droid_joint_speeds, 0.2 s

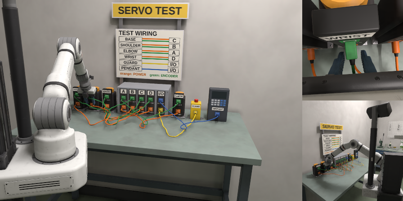R joints -82 54 72 -14 30 26, 191 749 74, 18 40 -90, 92 -40 0, 36. Torso joints 535. Base. Camera 198 -933 557, 23 94 -27, 97 -23 2

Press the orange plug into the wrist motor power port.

[-0.02, -0.22, 0.19, -0.01, 0.03, 0.02, 0.67, 0.000, 0.000, 0.000, 0.00]
